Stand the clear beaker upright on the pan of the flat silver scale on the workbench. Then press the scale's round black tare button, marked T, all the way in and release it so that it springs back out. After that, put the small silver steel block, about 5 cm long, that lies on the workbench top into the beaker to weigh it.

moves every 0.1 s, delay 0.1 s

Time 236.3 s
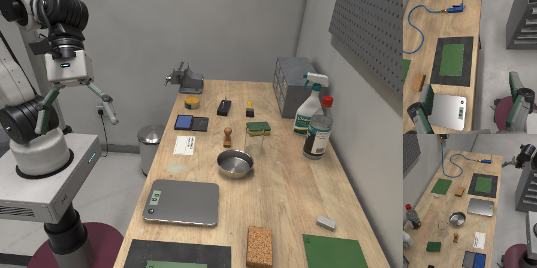C533 R438579375516580442401509486126e319520478

hold
R504502504500498500500
R511505511500494500500
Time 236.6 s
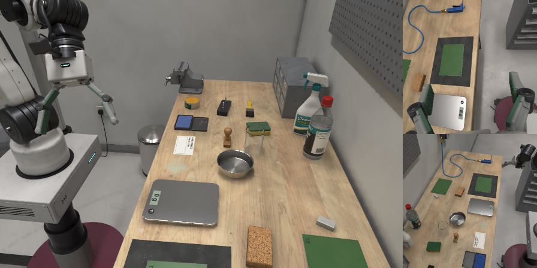C533 R438579375516580442401509485126e319520478

R522509522499488500500
R533513534499483500500
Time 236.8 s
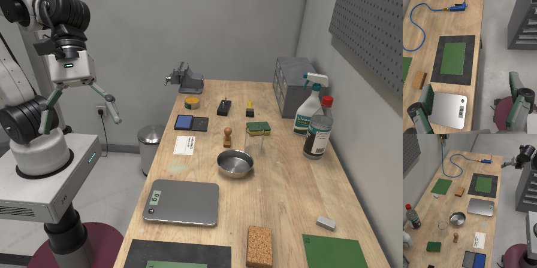C533 R441581378519580443402509480126e318520476

R544518544499478500500
R551521552499474500500
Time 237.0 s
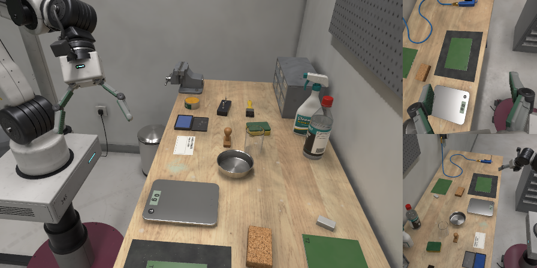C533 R447583384525579444405508469126e317520473

R556523557499472499500
R558523559498472499500
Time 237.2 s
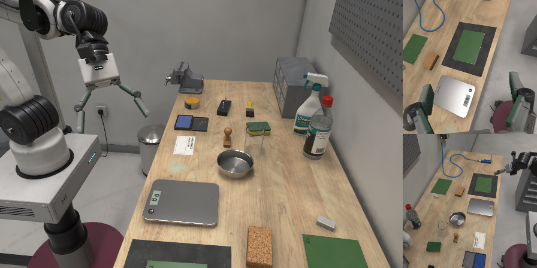C533 R457587394534579448411508454126e317519468

R558524560498472498500
R558524560499473498500
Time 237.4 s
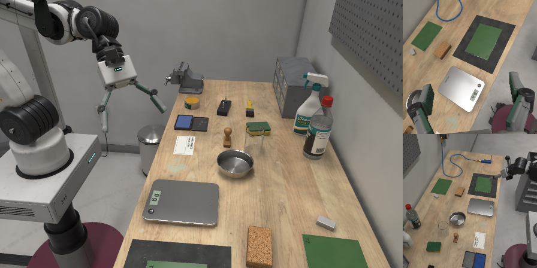C533 R467591403542577453420507441126e319517463

R557524560499474498500
R558523560498475498500
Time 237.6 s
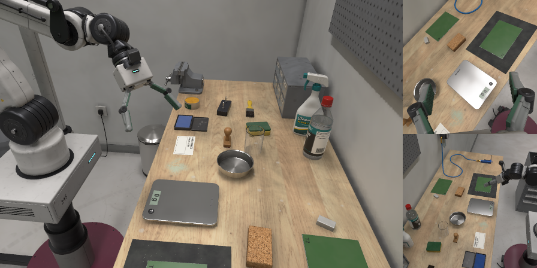C533 R476595413549577459430507429126e324515459

R558523561498475498500
R558524561498476498500
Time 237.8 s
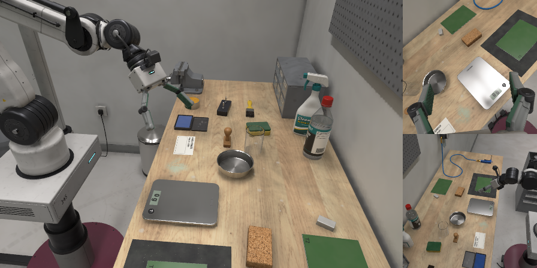C533 R486599424555575464440506420126e332513455

R558524560498477497500
R558524560498478497500
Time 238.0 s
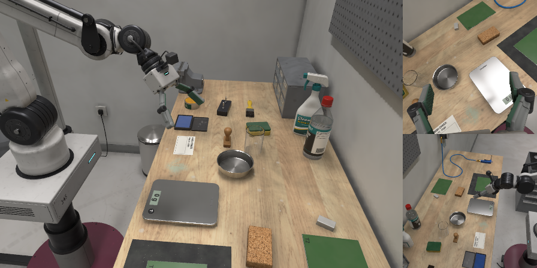C533 R496603434560574471452505413126e341511453

R557523560498479497500
R557523560498480497500
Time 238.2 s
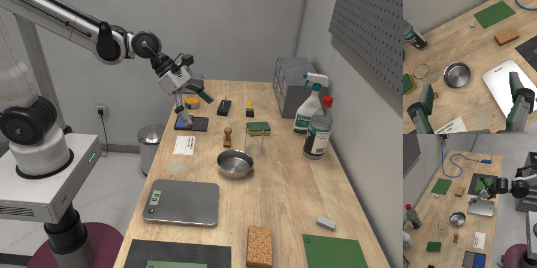C533 R506607443565573477463504407126e351510453

R557524560498481497500
R557524560497481496500
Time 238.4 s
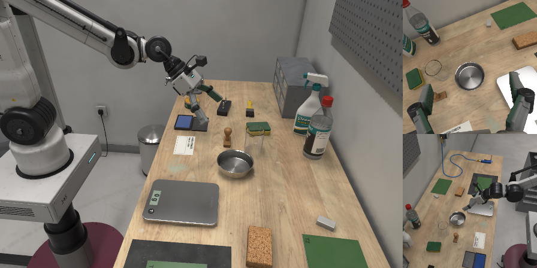C533 R515611453568571483473503404126e362510454

R554523557497483496500
R549520551498485496500
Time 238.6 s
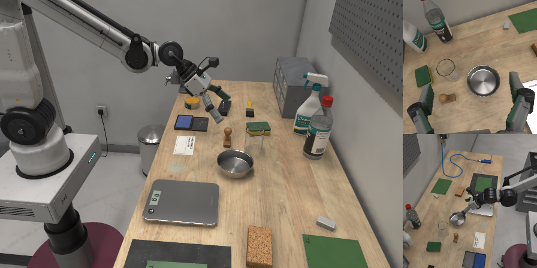C533 R525615463571569489483502401126e373510455

R540516541498488497500
R530512531499491498500
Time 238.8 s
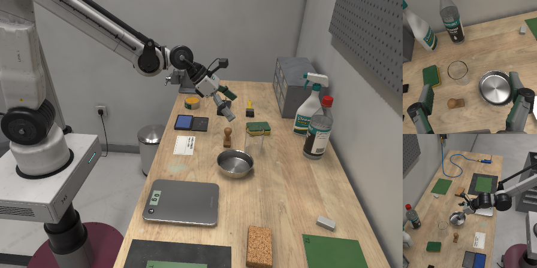C533 R532618471573568493490500400126e382512457

R519508519499494499500
R509504509500497499500
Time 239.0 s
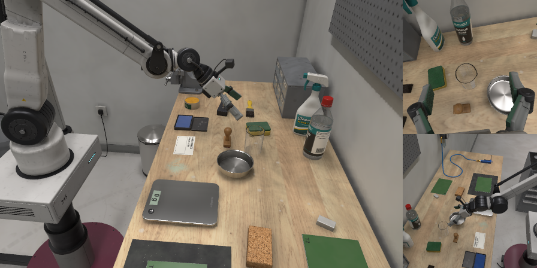C533 R536620475574567496494500400126e386513458

hold
R501500501
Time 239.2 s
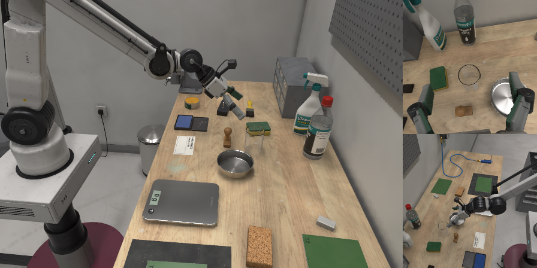C533 R537620476574567496495500400126e387513459

hold
hold
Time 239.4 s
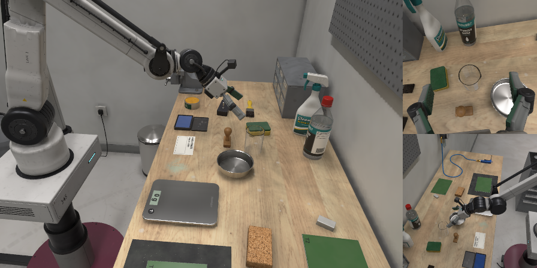C533 R537620476574567496495500400126e387513459

R500501500
R500506500e500506500
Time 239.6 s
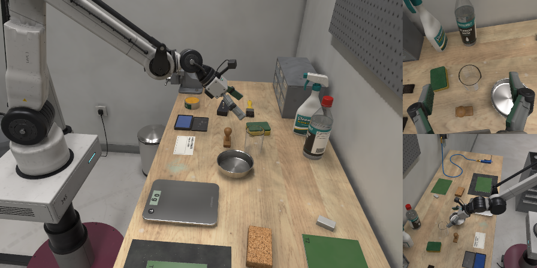C533 R537620476574567496495500400126e387513459

R500514500e500514500
R500523500e500522500
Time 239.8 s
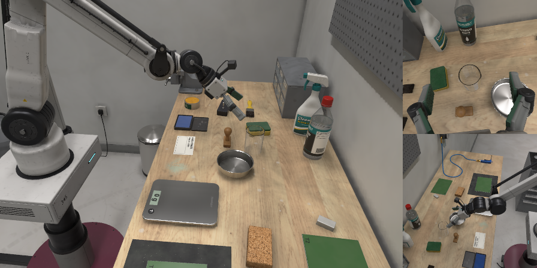C533 R537622476574567497495500400126e388515459

R500528500e501526500
R500528500e501527500
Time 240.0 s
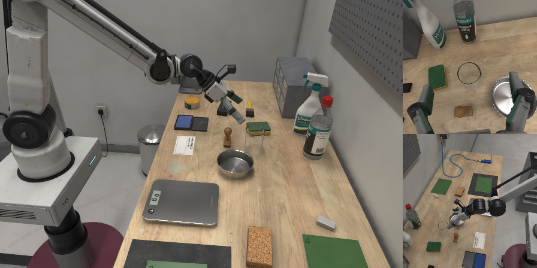C533 R537627476574567497495500400126e388519459

R500523500e498525499
Re497517499
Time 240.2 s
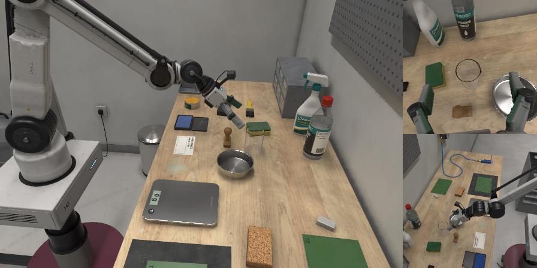C533 R537631476574567497495500400126e388524459

hold
hold
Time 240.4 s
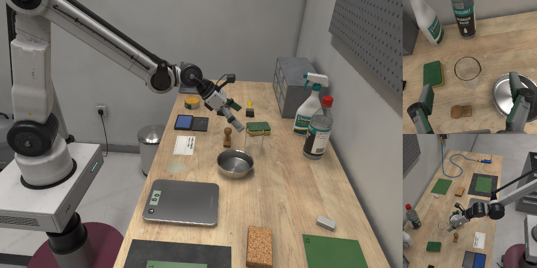C533 R537632476574567497495500400126e387526459

R500501500
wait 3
R505509501500500500496
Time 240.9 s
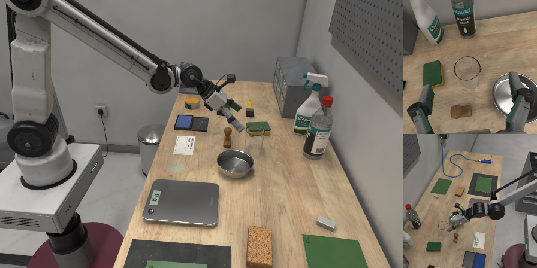C533 R537632476574567497495500400126e387526459

R510519502500499500487
R520532503
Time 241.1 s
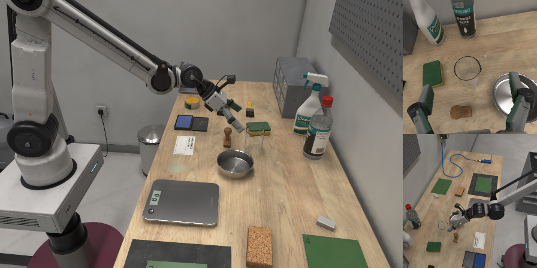C533 R538635476574567497496500400120e390527459

R526539503500499500483
R531540502
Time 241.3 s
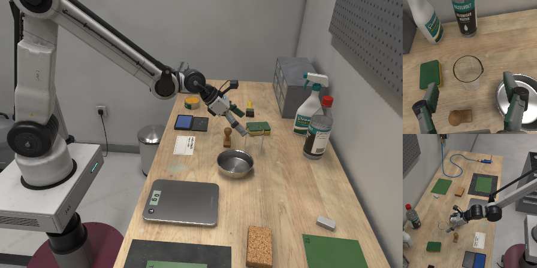C533 R542641477575567497496500400107e397529460

R532537500500500501492
R528529499
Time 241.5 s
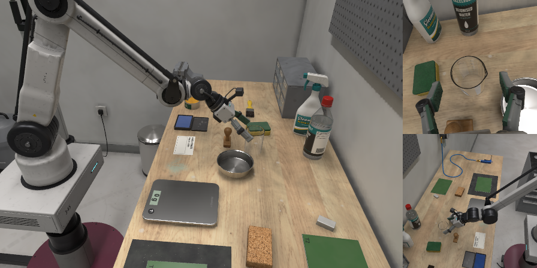C533 R548648477574567497497500400099e405533461

R522522499
R514513500500500500500
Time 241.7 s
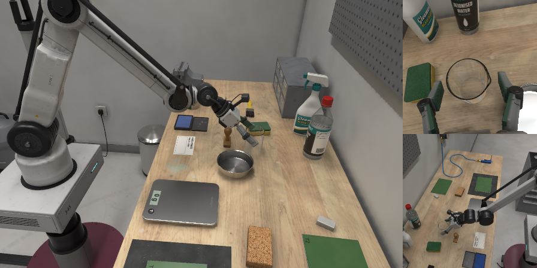C533 R552652477574567497496500400099e411535462

hold
hold
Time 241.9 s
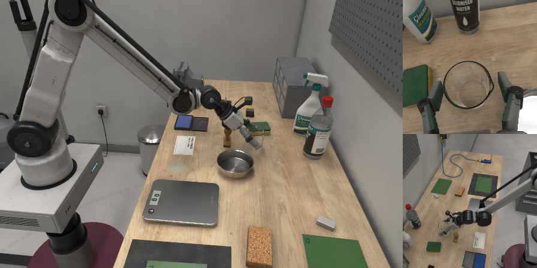C533 R554653477574567497496500400099e413536462

R500500500500500500461
hold
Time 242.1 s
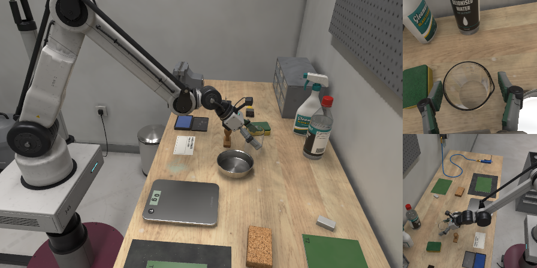C533 R554653477574567497496500400098e413537462

hold
hold
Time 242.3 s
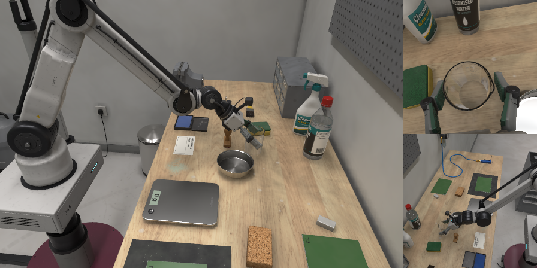C533 R554653477574567497496500400075e413537462

hold
hold
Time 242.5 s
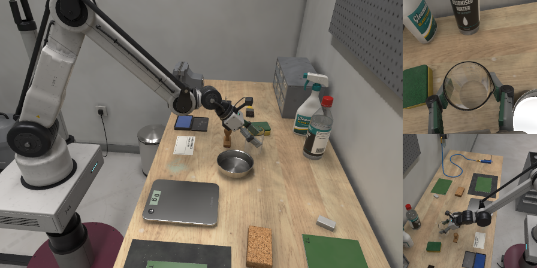C533 R554653477574567497496500400068e413537462

hold
hold
R500491500
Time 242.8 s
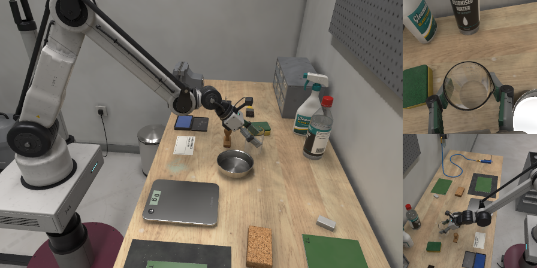C533 R554653477574567497496500400067e413537462

R499480499
R496466495500501500500
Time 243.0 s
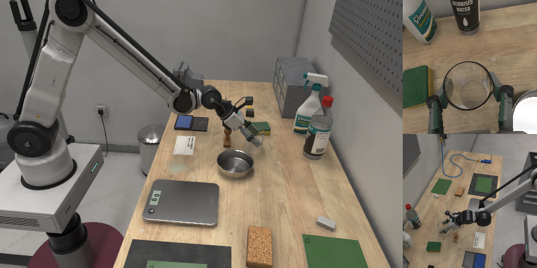C533 R554652477574567497496500400067e413536462

R491456489500502500500
R482454478500505499490
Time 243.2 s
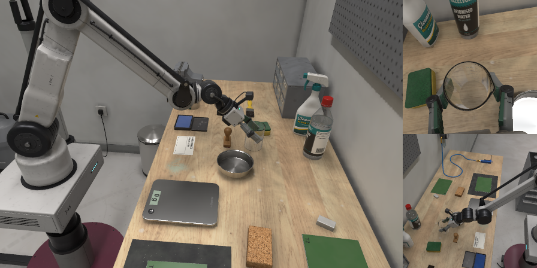C533 R553644475574568497495500400067e406533461

R472457468500507499500
R463470457500509499500
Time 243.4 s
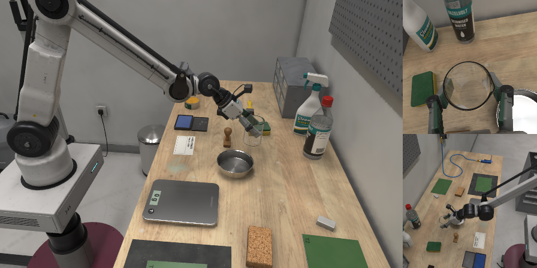C533 R550638472574567495493500400067e403531460

R458482450500510500500
R455495447500510500500
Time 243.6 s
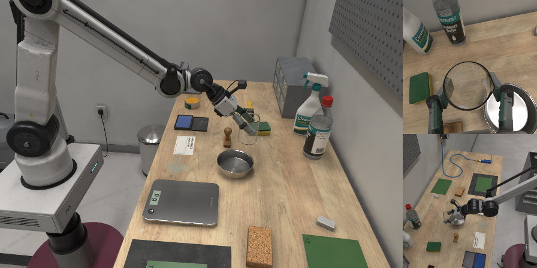C533 R542633462574567490487500401067e391527457

R454502446500510500500
R454506446499510500500
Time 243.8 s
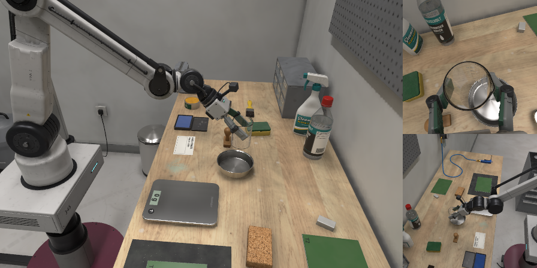C533 R534633453573567486481501402067e384525455

R454508445499510500500
R453508445499510500500
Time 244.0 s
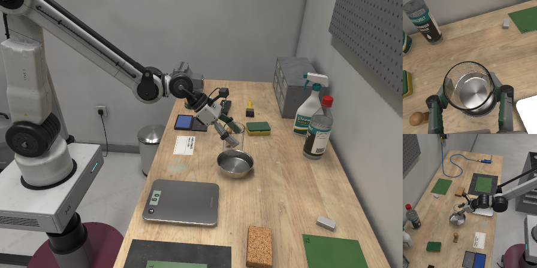C533 R526634444572567482476500403067e379524454

R453508446500511500500
R453508446500511501500
